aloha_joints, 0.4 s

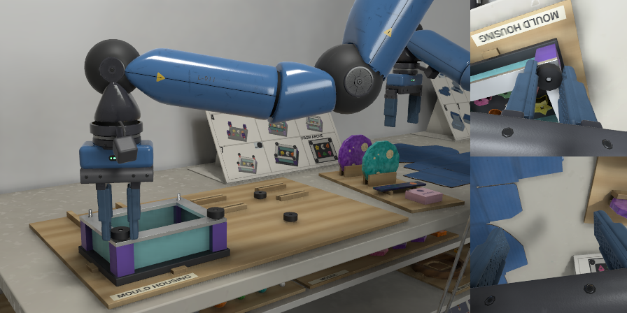R joints 8 11 103 0 -114 -8, 485 -272 141, 0 0 -100, 0 100 0, 94. L joints 59 22 78 0 -99 -90, 330 635 86, 0 0 -100, 52 85 0, 26. Torso joints 793. Base. Camera -318 960 345, 76 -62 -21, -63 -77 1
[1.032, 0.378, 1.358, 0.000, -1.733, -1.578, 0.28, 0.137, 0.189, 1.806, 0.000, -1.995, -0.137, 1.00, 0.793, 0.000, 0.000, 0.000]

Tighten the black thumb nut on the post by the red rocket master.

[1.036, 0.378, 1.360, 0.002, -1.736, -2.264, 0.00, 0.137, 0.188, 1.807, 0.000, -1.996, -0.137, 1.00, 0.793, 0.000, 0.000, 0.000]
